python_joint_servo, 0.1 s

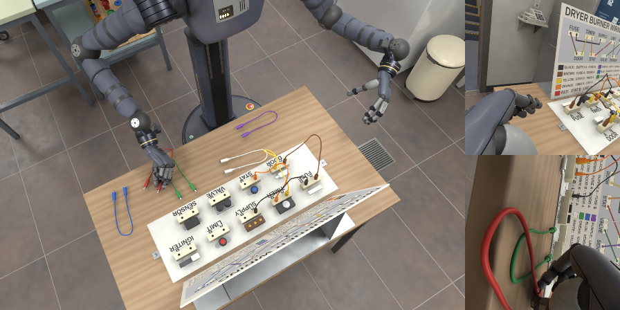R joints -46 45 12 116 -16 -17 1, 382 -460 11, 53 -59 -60, 76 65 4, 0, tips 14 36 125, 15 60 126, 6 43 75, -10 40 66, -22 39 59. L joints 17 31 3 88 88 -74 -1, 538 236 140, -15 -79 -59, -96 25 -9, 96, tips 15 12 123, 21 -106 124, 4 -106 125, -13 -107 122, -28 -104 102. Torso joints 764. Camera 941 -442 1131, -42 20 -89, 51 86 -4
right.servo_j([-0.802, 0.793, 0.208, 2.027, -0.277, -0.303, 0.016])
right.gripper.move(0.000)
right.move_thumb(0.014, 0.036, 0.125)
right.move_index(0.015, 0.060, 0.126)
right.move_middle(0.006, 0.043, 0.075)
right.move_ring(-0.010, 0.040, 0.066)
right.move_little(-0.022, 0.039, 0.059)
left.servo_j([0.293, 0.548, 0.045, 1.541, 1.532, -1.293, -0.009])
left.gripper.move(0.096)
left.move_thumb(0.015, 0.012, 0.123)
left.move_index(0.021, -0.106, 0.124)
left.move_middle(0.004, -0.106, 0.125)
left.move_ring(-0.013, -0.107, 0.122)
left.move_little(-0.028, -0.104, 0.102)
torso.move(0.764)

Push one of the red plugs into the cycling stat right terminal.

right.servo_j([-0.804, 0.798, 0.209, 2.026, -0.272, -0.305, 0.018])
right.move_thumb(0.016, 0.045, 0.121)
right.move_index(0.017, 0.050, 0.123)
right.move_middle(0.006, 0.043, 0.072)
right.move_ring(-0.010, 0.040, 0.063)
right.move_little(-0.021, 0.039, 0.056)
left.servo_j([0.293, 0.548, 0.045, 1.543, 1.531, -1.293, -0.008])
